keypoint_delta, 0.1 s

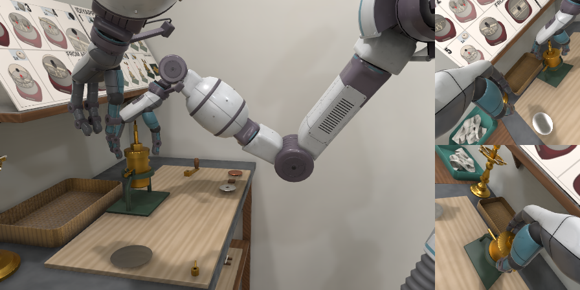R -232 253 967, 0 100 3, -96 1 -29, 82, tips 21 7 153, 30 109 155, 6 109 155. L -232 129 684, 0 100 0, 82 0 -57, 30, tips 21 -32 153, 30 -83 155, 5 -83 154. Base. Camera 433, 0 24 97, 100 0 0

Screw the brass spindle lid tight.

R500500505479501534525500454t500500500i500500500m500500500 L500500500496500502504501497t500500500i500500500m500501500 B500500500
